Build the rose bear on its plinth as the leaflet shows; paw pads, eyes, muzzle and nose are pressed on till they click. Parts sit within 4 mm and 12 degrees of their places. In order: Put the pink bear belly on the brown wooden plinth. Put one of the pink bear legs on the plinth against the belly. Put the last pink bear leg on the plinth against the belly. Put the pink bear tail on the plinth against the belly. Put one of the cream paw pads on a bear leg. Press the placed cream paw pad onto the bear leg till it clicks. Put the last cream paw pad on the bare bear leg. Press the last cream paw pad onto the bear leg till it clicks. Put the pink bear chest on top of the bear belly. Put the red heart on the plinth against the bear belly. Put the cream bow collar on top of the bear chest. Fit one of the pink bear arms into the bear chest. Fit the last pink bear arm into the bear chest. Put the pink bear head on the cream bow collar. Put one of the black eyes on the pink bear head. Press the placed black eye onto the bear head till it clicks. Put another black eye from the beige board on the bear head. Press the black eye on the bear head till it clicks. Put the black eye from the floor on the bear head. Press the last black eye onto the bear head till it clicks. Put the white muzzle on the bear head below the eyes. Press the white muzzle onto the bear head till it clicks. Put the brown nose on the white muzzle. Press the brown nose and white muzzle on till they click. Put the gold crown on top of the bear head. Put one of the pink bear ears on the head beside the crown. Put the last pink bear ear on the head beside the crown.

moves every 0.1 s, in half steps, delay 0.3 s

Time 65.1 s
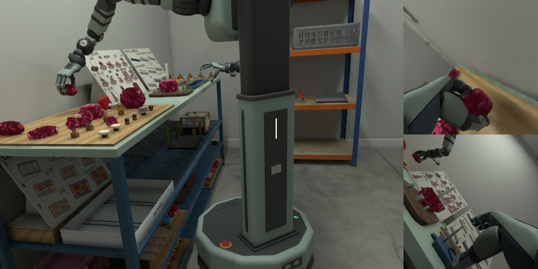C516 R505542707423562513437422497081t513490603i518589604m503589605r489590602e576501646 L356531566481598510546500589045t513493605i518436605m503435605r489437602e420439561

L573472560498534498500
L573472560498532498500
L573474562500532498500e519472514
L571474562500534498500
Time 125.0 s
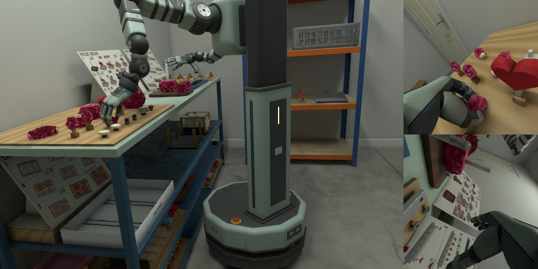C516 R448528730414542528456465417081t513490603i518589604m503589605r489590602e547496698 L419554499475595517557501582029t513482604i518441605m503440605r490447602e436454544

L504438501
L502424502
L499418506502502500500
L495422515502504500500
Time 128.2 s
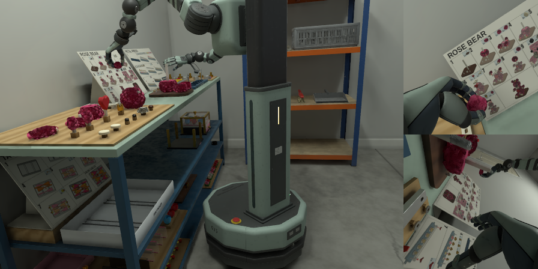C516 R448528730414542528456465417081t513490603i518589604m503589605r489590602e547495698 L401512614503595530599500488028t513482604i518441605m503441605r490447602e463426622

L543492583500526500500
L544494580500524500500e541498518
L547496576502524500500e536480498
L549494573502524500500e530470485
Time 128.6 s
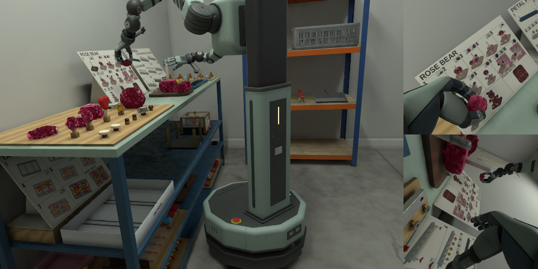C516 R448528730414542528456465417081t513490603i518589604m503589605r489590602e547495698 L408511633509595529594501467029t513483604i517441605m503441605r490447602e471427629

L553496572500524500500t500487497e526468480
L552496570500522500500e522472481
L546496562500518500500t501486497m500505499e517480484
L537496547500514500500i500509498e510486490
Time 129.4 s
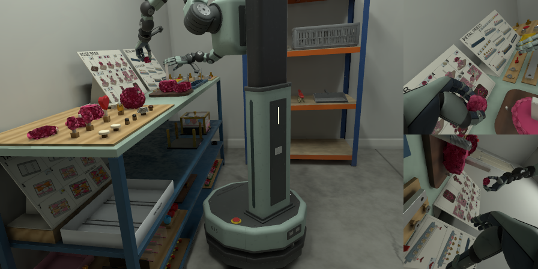C516 R448528731414542528456465417081t513490603i518589604m503589605r489590602e547495698 L428510663518595524579500439029t512482604i517441605m503441605r490447602e484418626

L505498505i499510498e496498499
Lt501484496m501506498
hold
hold
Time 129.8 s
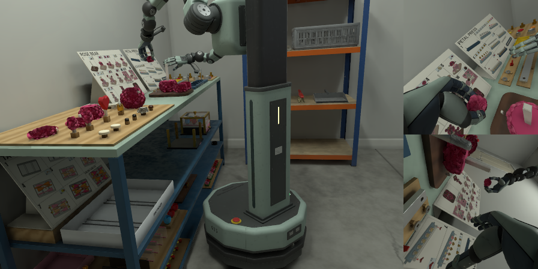C516 R448528730414542528456465417081t513490603i518589604m503589605r489590602e547495698 L430509667519595524577500437029t513482604i518441605m503441605r490447602e485417624

Lm500506498
hold
L499498496
hold
hold
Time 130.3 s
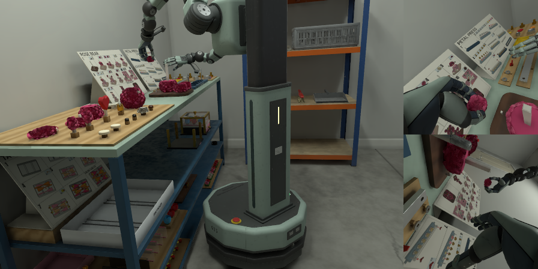C516 R448528731414542528456465417081t513490603i518589604m503589605r489590602e547495698 L430509667519595524577500437028t513482604i517441605m504441605r490447602e485417624

hold
L502500500500506502500
L502502502500510502500e477500491
L503502503500514500500e468496483
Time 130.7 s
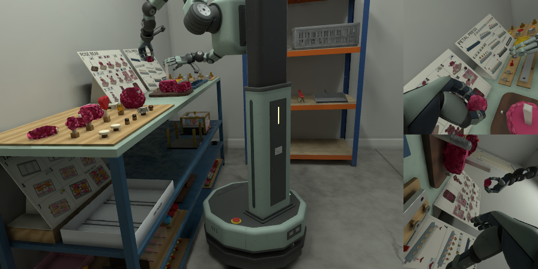C516 R448528730414542528456465417081t513490603i518589604m503589605r489590602e547495698 L430509667519595524577500437028t513482604i517441605m503441605r490447602e484416624

L504502507500518500500e466500487
L502502510500522500500e466508495
L503504514500528500500
L503506514500532502500
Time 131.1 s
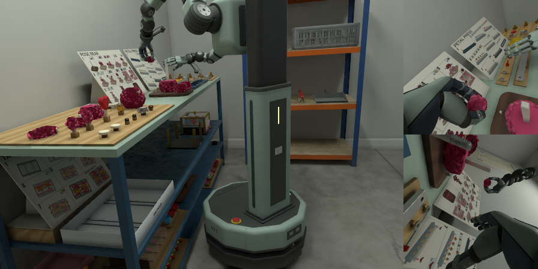C516 R448528730414542528456465417081t513490603i518589604m503589605r489590602e547495698 L430510668521595522572501430028t513482604i517441605m503441605r490447602e481416621

L505506513502532502500
L505506513502532500500
L503506516500532500500
L503506516500532500500
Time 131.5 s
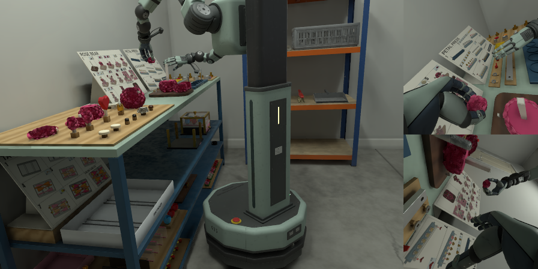C516 R448528731414542528456465417081t513490603i518589604m503589605r489590602e547495698 L431511671524595517555501416028t513482604i517441605m503441605r490447602e473418620

L505506515500532500500
L506504511500526500500
L506504509500520502500
L504502507500514502500
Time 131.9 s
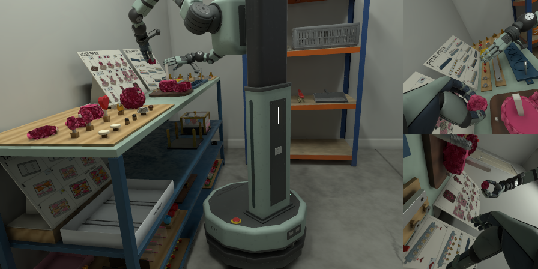C516 R448528730414542528456465417081t513490603i518589604m503589605r489590602e547495698 L431513674528595511532501405028t513482604i517441605m503441605r490447602e466422620

L503500503500510500500
L504500501502508500500
L504500501
L502500500500502500500
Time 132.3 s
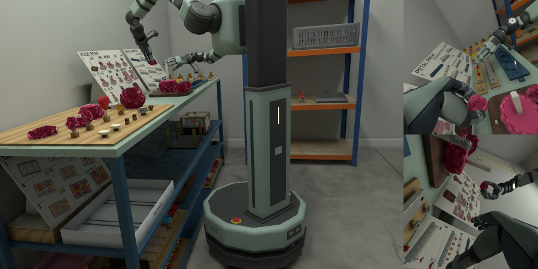C516 R448528731414542528456465417081t513490603i518589604m503589605r489590602e547495698 L432514676528596507518501402028t513482604i517441605m503441605r490447602e462426621

hold
L502498500
hold
hold
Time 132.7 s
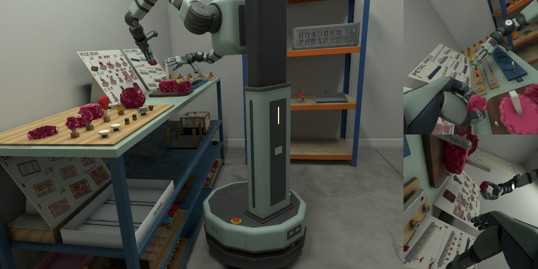C516 R448528731414542528456465417081t513490603i518589604m503589605r489590602e547495698 L432514677529596506515502401028t513482604i517441605m503441605r490447602e460427621

hold
L502502498500496500500
L502508498500492500500
L502512498500488500500
L502516500500482500500t502484496i500511497
L502522500500476500500
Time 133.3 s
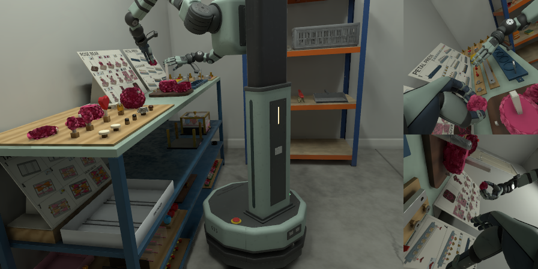C516 R448528731414542528456465417081t513490603i518589604m503589605r489590602e547495698 L432515677529596507517502401028t513482604i517441605m503441605r490447602e460427621

L502528500500472502500
L502532500500468502500
L502534502500468500500
L502536502500470500500
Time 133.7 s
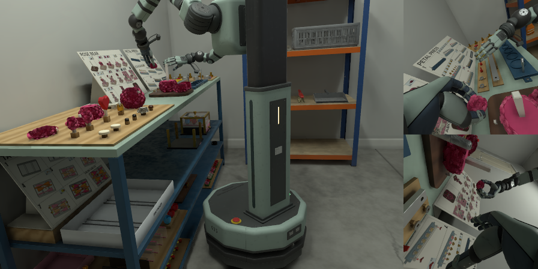C516 R448528731414542528456465417081t513490603i518589604m503589605r489590602e547495698 L432519677528595511532502405028t513482604i518441605m503441605r490447602e462427623

L504542501500472500500
L504556499500480500500
L504566499500490502500e490548531
L502560500e487548525
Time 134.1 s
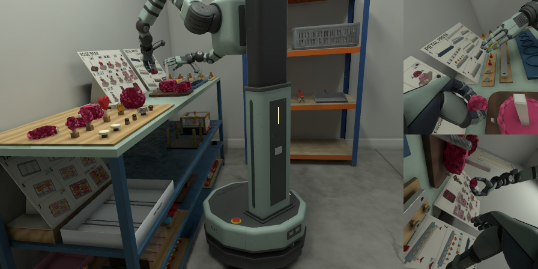C516 R448528731414542528456465417081t513490603i518589604m503589605r489590602e547495698 L432528678524595517553502415028t513482604i518441605m503441605r490447602e466428627

L502548498e485542516
L502534498e486532511
L502522498e490524508
L502512498
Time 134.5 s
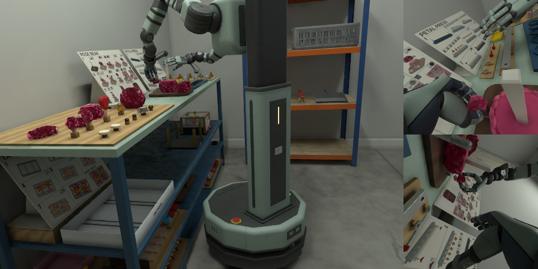C516 R448528731414542528456465417081t513490603i518589604m503589605r489590602e547495698 L432541678522596519559502419028t513482604i518442605m503441605r490447602e465436632

L502508498
hold
hold
hold
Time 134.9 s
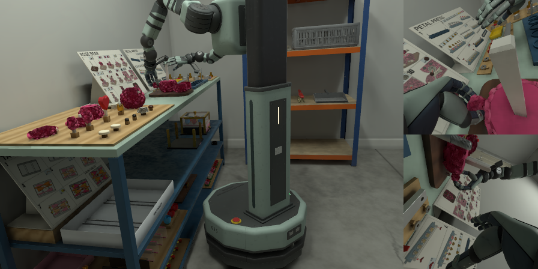C516 R448528731414542528456465417081t513490603i518589604m503589605r489590602e547495698 L432546678522596519559502419028t513482604i518442605m503441605r490447602e463441634

L500500498502498498500
L500502498
L502504498
L502504498
L502504498
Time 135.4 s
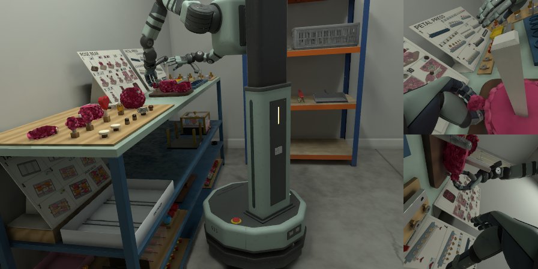C516 R448528731414542528456465417081t513490603i518589604m503589605r489590602e547495698 L432547678523595520560502420028t513482604i518442605m503441605r490447602e462442634

L502504498
L502504498
L502504498
hold
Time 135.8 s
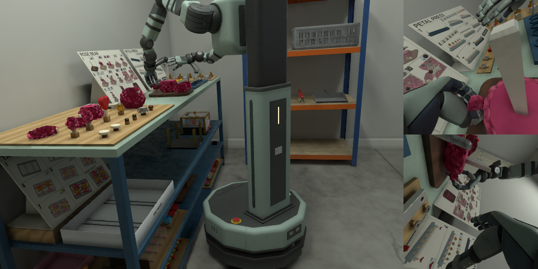C516 R448528731414542528456465417081t513490603i518589604m503589605r489590602e547495698 L432548678523595520560502420028t513482604i518442605m503441605r490447602e461443634

hold
hold
L502502498
L502504500
L500506500
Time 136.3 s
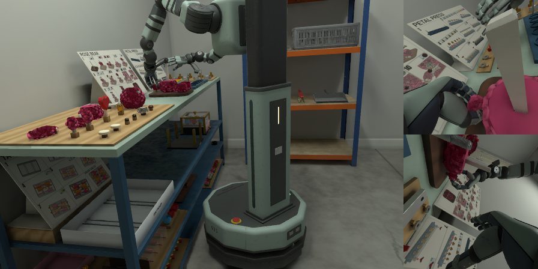C516 R448528731414542528456465417081t513490603i518589604m503589605r489590602e547495698 L432549678523595520560502420028t513482604i518441605m503441605r490447602e461444634

L500508498
L502508498500500502500
L502506500
hold
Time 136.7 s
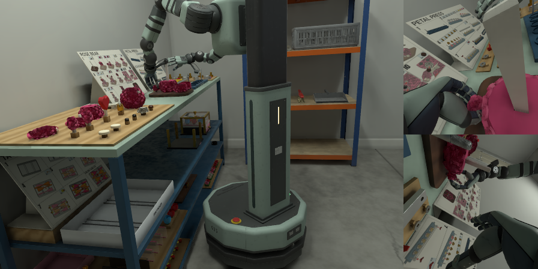C516 R448528731414542528456465417081t513490603i518589604m503589605r489590602e547495698 L432550678523595520560502420028t513482604i518442605m503441605r490447602e461444634

L502502498
hold
hold
hold
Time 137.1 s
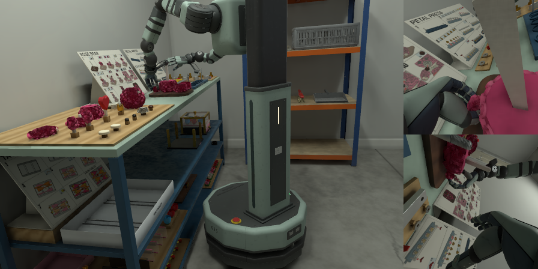C516 R448528731414542528456465417081t513490603i518589604m503589605r489590602e547495698 L432551678522595520560503420028t513482604i518442605m503441605r490447602e460446635

Lt501492499i500505499m500502500
Lt500501500i500501500m500501500
Li500499500m500499500r500499500
hold
Lt500500499i500499500m500499500r500498500
Lt500501500i500499500m500498500r500498500
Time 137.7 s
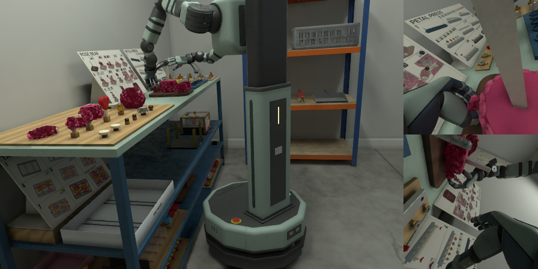C516 R448528731414542528456465417081t513490603i518589604m503589605r489590602e547495698 L432552678522595520560503420030t513483605i518441606m503441605r490447602e460446635

Lt500504500i500495500m500495500r500495500
Lt500504500i500496500m500496500
Lt500502500r500495500
Lm500499500r500494500
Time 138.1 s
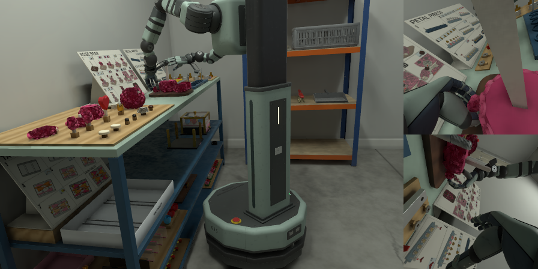C516 R448528731414542528456465417081t513490603i518589604m503589605r489590602e547495698 L432552678522595520560503420033t513484604i518439606m503439605r490445602e460446635

hold
Lr500497500
hold
hold
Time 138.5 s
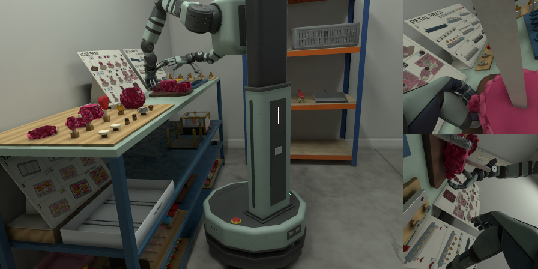C516 R448528731414542528456465417081t513490603i518589604m503589605r489590602e547495698 L432552678522595520560503420039t513487604i518435606m503435605r490438602e460446635

R509494496 L500490500
R514490497 L500482500
R520486500 L500470500r500498500
R525486501 L500458498
R531482501 L496440499
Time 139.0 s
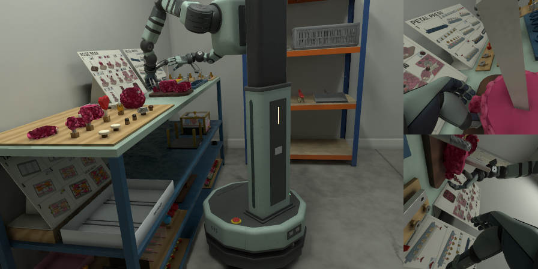C516 R449528731414542528456465417081t513490603i518589604m503589605r489590602e547495698 L431550678522595520560503420039t513487604i518435606m503435605r490436602e460445634

R537480502 L493424497
R539476502 L494412491
R541476501 L493406485
R542478505 L489410480498500500500t499499500
